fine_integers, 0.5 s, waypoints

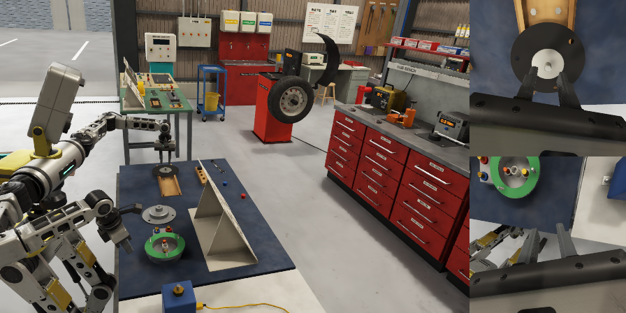R 405 -243 176, 20 31 -93, 65 -76 -12, 29. L 325 599 72, 0 0 -100, -100 -8 0, 33. Base. Camera 741 -1073 886, -2 91 -41, 100 5 6
40492,-24277,17636,-27098,-9675,-4356,2947,32508,59876,7186,23109,-21259,-11,3319,0,0,0

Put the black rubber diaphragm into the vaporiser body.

40491,-24283,17608,-27098,-9677,-4355,2947,32449,60038,6750,23118,-21270,-13,2621,-20,6,-2
